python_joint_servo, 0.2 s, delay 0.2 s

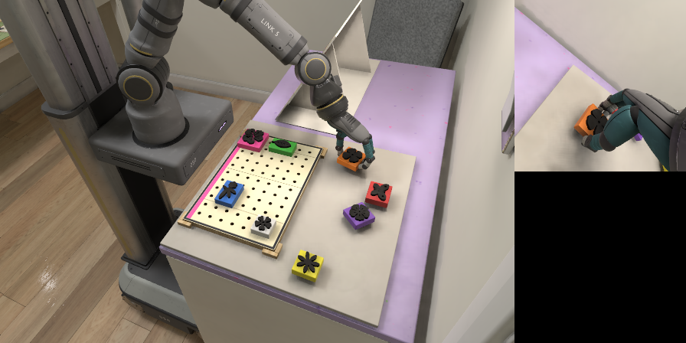R joints -22 23 -16 107 -30 19 53, 553 40 40, 0 0 -100, 96 -29 0, 43, tips 13 11 104, 17 66 105, 3 67 105. Torso joints 492. Camera 645 -577 608, -34 62 -70, 91 41 -7
arm.servo_j([-0.389, 0.407, -0.278, 1.875, -0.531, 0.325, 0.919])
arm.gripper.move(0.043)
arm.move_thumb(0.013, 0.011, 0.104)
arm.move_index(0.017, 0.066, 0.105)
arm.move_middle(0.003, 0.067, 0.105)
torso.move(0.492)

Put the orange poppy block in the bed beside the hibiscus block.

arm.servo_j([-0.578, 0.195, -0.411, 1.999, -0.687, 0.614, 1.321])
arm.gripper.move(0.028)
arm.move_thumb(0.014, 0.030, 0.101)
arm.move_index(0.017, 0.053, 0.103)
arm.move_middle(0.003, 0.059, 0.104)
